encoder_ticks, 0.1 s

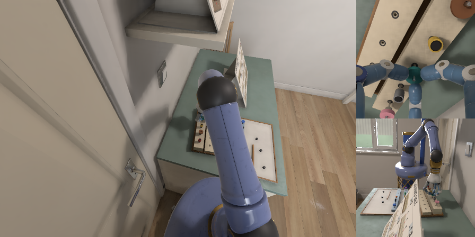R joints -38 50 -25 87 26 49 -93, 554 186 81, 0 0 -100, -10 99 0, 18, tips 0 -19 133, 14 8 132, -15 8 132. Torso joints 587. Base. Camera 11 172 782, 57 17 -80, 28 -96 0
1621,2612,1759,3043,2341,2605,990,18,0,-19,133,14,8,132,-15,8,132,587,0,0,2048

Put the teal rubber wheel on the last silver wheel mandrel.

1621,2612,1759,3042,2341,2605,990,4,0,-16,131,11,5,130,-12,5,131,587,0,0,2048
